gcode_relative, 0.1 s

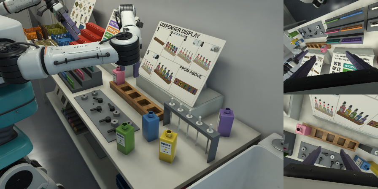R 513 -237 1003, 1 0 -100, -11 -99 0, 82. L 540 174 1090, 21 -60 -77, 41 77 -48, 128. Base. Camera -177 -895 1445, 66 55 -51, 64 -77 0

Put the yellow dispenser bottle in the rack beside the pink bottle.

T1 G91 G1 X-9.6 Y-18.5 Z-0.3 A-0.2 B-0.1 C1.2 S82.1
